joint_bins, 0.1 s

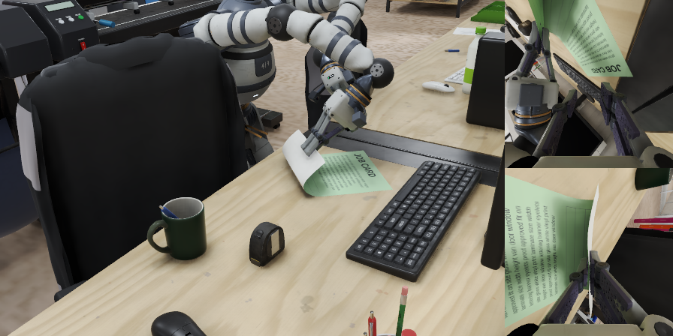R joints 120 0 -1 44 -31 -95 -133, 447 -345 70, -46 -51 -72, -49 -53 69, 1. L joints 119 -2 60 97 25 42 -21, 477 -184 96, 67 -58 -47, 12 71 -70, 40. Torso joints 428. Camera 982 -1302 594, -53 71 -46, 81 58 -4

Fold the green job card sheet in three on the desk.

128 128 128 128 128 128 128 0 120 123 126 115 124 123 128 0 128
